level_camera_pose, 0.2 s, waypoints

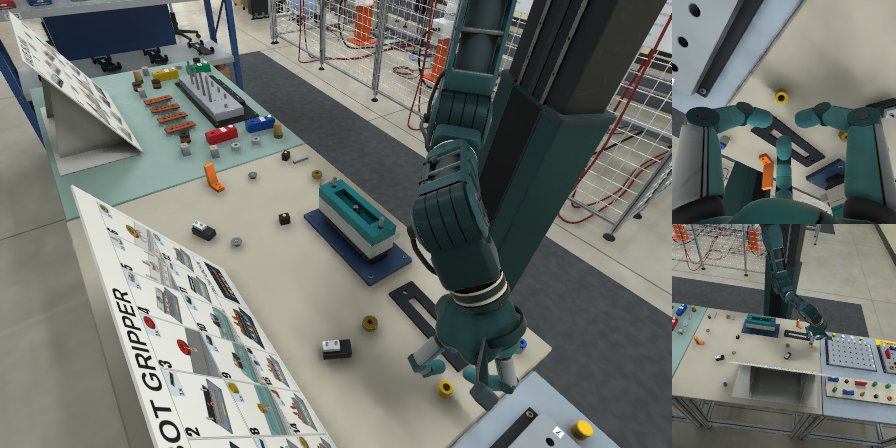R 179 489 243, -1 100 2, -74 -2 67, 30, tips 0 -24 136, 20 11 136, -20 12 135. Base. Camera 551, 2 68 73, 100 -4 0
R545622311499600502426498567030t500500500i500500500m500500500 B500500500

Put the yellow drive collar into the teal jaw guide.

R545628309499600500426499567032t500499500i501501501m499501501
